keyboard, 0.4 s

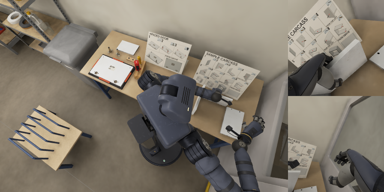R 554 968 226, 37 74 56, 69 -62 37, 49, tips 15 15 124, 21 79 125, 4 79 125, -12 80 121, -28 81 109. L 469 1197 487, 0 100 1, -56 1 -83, 40, tips 15 -20 125, 21 -74 125, 4 -75 125, -12 -75 122, -28 -78 109. Base. Camera 1282, -10 91 40, 99 11 0

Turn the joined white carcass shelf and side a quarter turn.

L> x13 thumb 0 -5 -1 index 0 7 0 middle 0 6 0 ring 0 7 0 little 0 6 0
